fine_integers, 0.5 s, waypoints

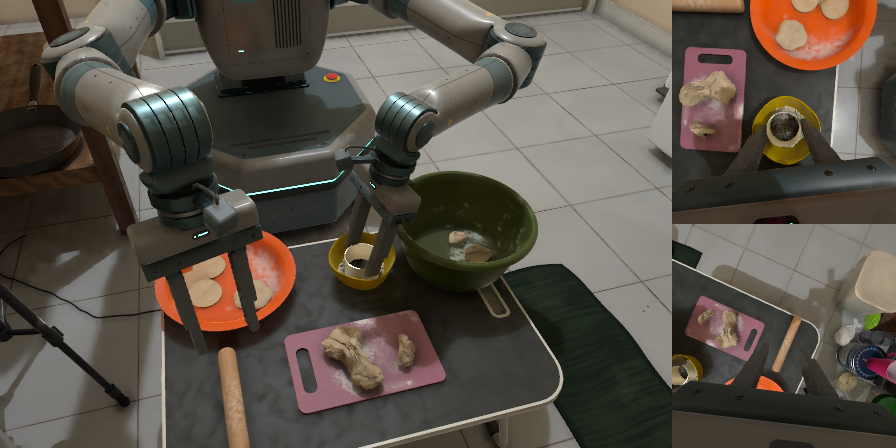R 862 -187 444, 21 6 -98, 26 -97 0, 56. L 671 54 317, 4 -23 -97, -98 -20 0, 62. Camera 1256 -159 964, -71 20 -68, 27 96 1
86161,-18698,44399,-30664,-4056,-3440,5565,67092,5363,31724,23047,-18895,2629,6180

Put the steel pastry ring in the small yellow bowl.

86167,-18682,44394,-30675,-4060,-3436,5565,67038,5388,31706,23046,-18896,2630,7680
